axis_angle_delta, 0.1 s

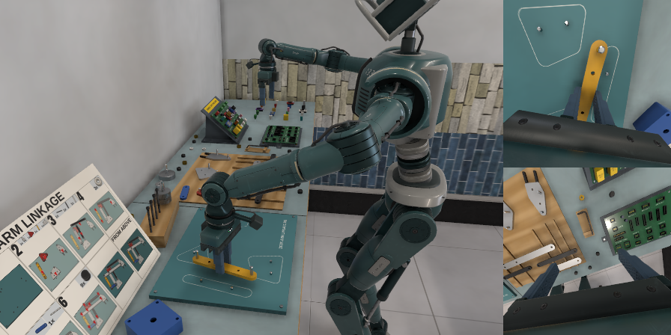R 537 -265 240, 0 0 -100, 0 -100 0, 110. L 383 557 51, 0 -1 -100, 9 100 -1, 23. Base. Camera 59 1230 652, 31 -85 -42, -94 -34 -1

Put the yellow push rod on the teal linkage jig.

right position: 0.0 0.0 0.0
left position: 0.2 3.2 -0.8; rotation: 0.08 -0.05 1.00 5.5; gripper: 1.6
base: 0.0 0.0 0.0
